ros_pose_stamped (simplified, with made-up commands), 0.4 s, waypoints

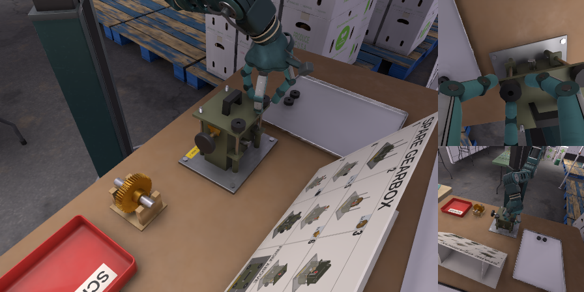R 331 -359 162, -1 1 -100, -100 -1 1, 46, tips 0 -31 152, 27 16 153, -27 16 152. Base. Camera 120 -893 571, 14 69 -70, 98 -19 1
pose: {position: {x: 0.3308, y: -0.3590, z: 0.1617}, orientation: {x: -0.710, y: 0.705, z: 0.004, w: 0.001}}
gripper: {position: 0.0458}
thumb: {thumb_x: 0.0000, thumb_y: -0.0308, thumb_z: 0.1523}
index: {index_x: 0.0275, index_y: 0.0159, index_z: 0.1527}
middle: {middle_x: -0.0269, middle_y: 0.0155, middle_z: 0.1523}
base: {forward: 0.0000, left: 0.0000, turn_left: 0.000}

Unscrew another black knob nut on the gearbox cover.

pose: {position: {x: 0.3320, y: -0.3584, z: 0.1618}, orientation: {x: -0.392, y: 0.920, z: -0.001, w: -0.002}}
gripper: {position: 0.0463}
thumb: {thumb_x: 0.0000, thumb_y: -0.0308, thumb_z: 0.1521}
index: {index_x: 0.0276, index_y: 0.0156, index_z: 0.1528}
middle: {middle_x: -0.0275, middle_y: 0.0160, middle_z: 0.1520}
